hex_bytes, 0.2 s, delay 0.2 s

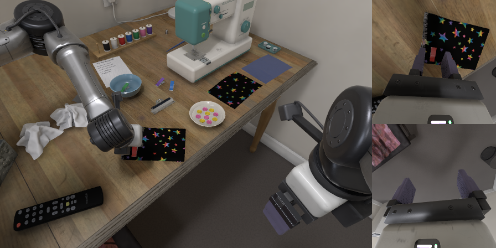R 178 321 136, 2 100 6, 90 -4 44, 94. L -152 520 406, 1 85 53, 100 0 -2, 38. Base. Camera 590, 1 74 67, 100 -2 0

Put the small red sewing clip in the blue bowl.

8008008008008008000007F380887380080080099C800800800
